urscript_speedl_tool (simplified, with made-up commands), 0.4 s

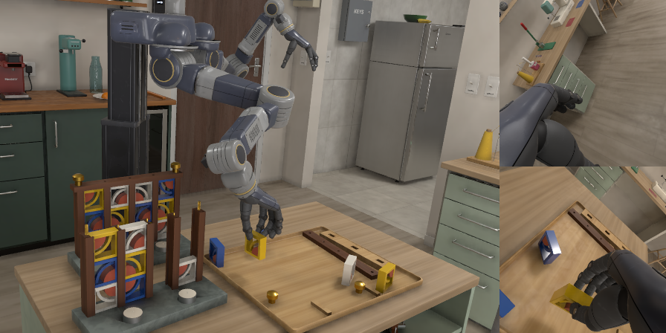R 47 489 1094, -1 100 0, 76 1 65, 15, tips 16 34 125, 23 65 125, 4 65 123, -12 79 121, -26 87 109. L 200 160 1934, 0 100 0, -100 0 9, 96, tips 15 12 123, 21 -106 124, 4 -106 125, -13 -107 122, -28 -104 102. Base. Camera 604, 2 28 96, 100 -7 0

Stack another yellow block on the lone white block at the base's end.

right: speedl(in_tool([-0.099, -0.078, -0.084, 0.00, 0.02, 0.67]), a=5)
right: rq_move(254)
right: set_thumb([0.000, 0.000, 0.000])
right: set_index([0.000, 0.000, 0.000])
right: set_middle([0.000, 0.000, 0.000])
right: set_ring([0.000, 0.000, 0.000])
right: set_little([0.000, 0.000, 0.000])
left: speedl(in_tool([0.001, 0.000, 0.000, 0.00, 0.00, 0.00]), a=5)
left: rq_move(0)
left: set_thumb([0.000, 0.000, 0.000])
left: set_index([0.000, 0.000, 0.000])
left: set_middle([0.000, 0.000, 0.000])
left: set_ring([0.000, 0.000, 0.000])
left: set_little([0.000, 0.000, 0.000])
set_base([0.000, 0.000, 0.000])
